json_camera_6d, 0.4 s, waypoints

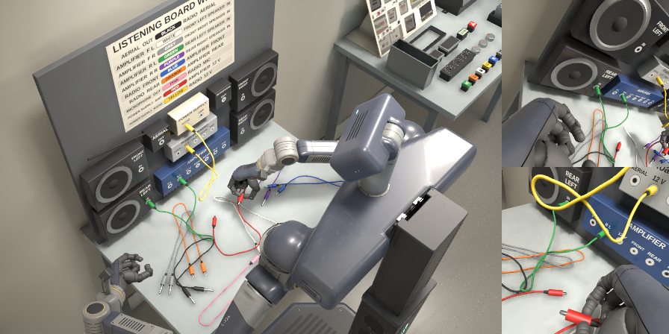R -29 96 1778, -11 83 55, -91 -31 28, 1, tips 18 34 107, 19 56 109, 7 45 62, -10 43 55, -22 42 50. L -284 262 1539, 75 -21 62, 65 41 -64, 12, tips 18 -28 107, 17 -67 108, 6 -43 74, -10 -40 66, -22 -39 59. Base. Camera 1571, 2 -62 -79
{"right": {"position": [-0.029, 0.096, 1.778], "rotation": [-0.401, 0.472, -0.785, -0.909, -0.308, 0.279], "gripper": 0.001, "thumb": [0.018, 0.034, 0.107], "index": [0.019, 0.056, 0.109], "middle": [0.007, 0.045, 0.062], "ring": [-0.010, 0.043, 0.055], "little": [-0.022, 0.042, 0.050]}, "left": {"position": [-0.284, 0.262, 1.539], "rotation": [0.122, -0.884, -0.450, 0.646, 0.415, -0.640], "gripper": 0.012, "thumb": [0.018, -0.028, 0.107], "index": [0.017, -0.067, 0.108], "middle": [0.006, -0.043, 0.074], "ring": [-0.010, -0.040, 0.066], "little": [-0.022, -0.039, 0.059]}, "base": [0.000, 0.000, 0.000]}

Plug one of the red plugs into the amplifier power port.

{"right": {"position": [-0.038, 0.089, 1.782], "rotation": [-0.597, 0.235, -0.767, -0.774, -0.418, 0.475], "gripper": 0.000, "thumb": [0.019, 0.043, 0.102], "index": [0.020, 0.046, 0.103], "middle": [0.007, 0.044, 0.063], "ring": [-0.010, 0.042, 0.056], "little": [-0.022, 0.042, 0.050]}, "left": {"position": [-0.284, 0.262, 1.539], "rotation": [0.121, -0.885, -0.450, 0.646, 0.415, -0.640], "gripper": 0.012, "thumb": [0.018, -0.027, 0.107], "index": [0.017, -0.066, 0.107], "middle": [0.006, -0.043, 0.075], "ring": [-0.010, -0.040, 0.066], "little": [-0.021, -0.039, 0.059]}, "base": [0.000, 0.000, 0.000]}
